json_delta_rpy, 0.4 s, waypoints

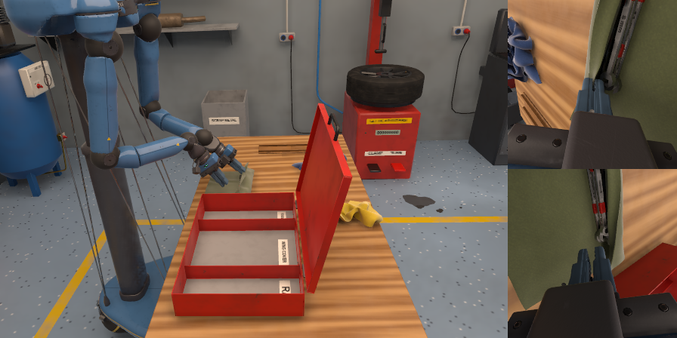R 389 -53 66, 57 1 -82, 82 1 57, 9. L 449 98 43, 71 0 -71, -71 0 -71, 2. Base. Camera 638 -1436 834, -8 89 -45, 100 7 -4

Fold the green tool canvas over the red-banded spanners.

{"right": {"position": {"x": 0.0, "y": 0.0, "z": 0.8}, "grip": 0.10}, "left": {"position": {"x": -0.8, "y": 0.5, "z": 0.7}, "rotation": {"roll": 0.0, "pitch": -0.1, "yaw": 0.0}, "grip": 0.10}, "base": {"forward": 0.0, "left": -0.1, "turn_left": 0.0}}
